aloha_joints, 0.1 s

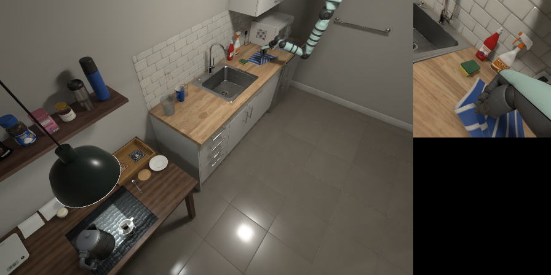R joints -23 0 115 39 -75 -26, 440 118 263, 2 0 -100, 99 14 2, 0, tips 14 37 126, 21 49 125, 5 48 126, -11 47 122, -28 48 109. Torso joints 533. Base. Camera -401 2166 1397, 40 -50 -77, -78 -62 -1
[-0.409, 0.009, 2.000, 0.687, -1.306, -0.456, 0.00, 0.014, 0.037, 0.126, 0.021, 0.049, 0.125, 0.005, 0.048, 0.126, -0.011, 0.047, 0.122, -0.028, 0.048, 0.109, 0.533, 0.000, 0.000, 0.000]

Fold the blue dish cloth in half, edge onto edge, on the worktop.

[-0.335, 0.063, 1.832, 0.407, -1.225, -0.208, 0.00, 0.016, 0.052, 0.122, 0.020, 0.043, 0.123, 0.005, 0.045, 0.124, -0.010, 0.047, 0.122, -0.029, 0.049, 0.109, 0.533, 0.000, 0.000, 0.000]
